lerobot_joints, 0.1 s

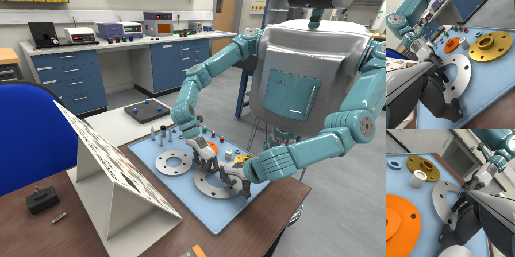R joints 71 24 -70 63 95 -60 -59, 579 -94 7, 0 2 -100, 11 99 2, 22, tips 17 21 108, 18 71 108, 6 45 63. L joints 68 2 -40 41 70 -80 -76, 593 34 19, 0 -1 -100, 10 99 -1, 30, tips 16 -16 107, 16 -78 107, 6 -43 74. Torso joints 226. Base. Camera 1005 215 514, -64 -56 -53, -67 74 3
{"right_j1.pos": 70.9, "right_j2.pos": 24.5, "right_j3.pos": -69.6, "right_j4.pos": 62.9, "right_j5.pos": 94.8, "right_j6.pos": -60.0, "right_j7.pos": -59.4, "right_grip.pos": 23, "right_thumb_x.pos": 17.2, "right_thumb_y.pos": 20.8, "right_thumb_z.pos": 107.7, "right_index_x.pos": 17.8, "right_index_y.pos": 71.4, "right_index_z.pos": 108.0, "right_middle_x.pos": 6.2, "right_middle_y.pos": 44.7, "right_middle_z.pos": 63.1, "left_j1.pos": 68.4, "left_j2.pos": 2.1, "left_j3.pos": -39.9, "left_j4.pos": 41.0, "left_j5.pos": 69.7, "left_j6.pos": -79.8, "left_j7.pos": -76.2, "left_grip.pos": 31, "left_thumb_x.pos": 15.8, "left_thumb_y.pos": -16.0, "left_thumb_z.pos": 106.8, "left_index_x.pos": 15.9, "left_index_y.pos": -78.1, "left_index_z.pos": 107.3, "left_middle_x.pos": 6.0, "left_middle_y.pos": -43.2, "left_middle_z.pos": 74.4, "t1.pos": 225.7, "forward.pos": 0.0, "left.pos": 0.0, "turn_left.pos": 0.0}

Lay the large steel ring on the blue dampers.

{"right_j1.pos": 71.1, "right_j2.pos": 24.7, "right_j3.pos": -69.6, "right_j4.pos": 63.3, "right_j5.pos": 94.9, "right_j6.pos": -60.2, "right_j7.pos": -59.3, "right_grip.pos": 8, "right_thumb_x.pos": 17.2, "right_thumb_y.pos": 36.7, "right_thumb_z.pos": 101.4, "right_index_x.pos": 20.1, "right_index_y.pos": 55.8, "right_index_z.pos": 99.6, "right_middle_x.pos": 6.2, "right_middle_y.pos": 44.8, "right_middle_z.pos": 63.1, "left_j1.pos": 68.2, "left_j2.pos": 2.2, "left_j3.pos": -39.8, "left_j4.pos": 41.1, "left_j5.pos": 69.7, "left_j6.pos": -79.6, "left_j7.pos": -76.3, "left_grip.pos": 31, "left_thumb_x.pos": 15.7, "left_thumb_y.pos": -15.4, "left_thumb_z.pos": 106.4, "left_index_x.pos": 16.0, "left_index_y.pos": -78.8, "left_index_z.pos": 108.1, "left_middle_x.pos": 5.9, "left_middle_y.pos": -43.2, "left_middle_z.pos": 74.5, "t1.pos": 225.9, "forward.pos": 0.1, "left.pos": 0.1, "turn_left.pos": 0.0}
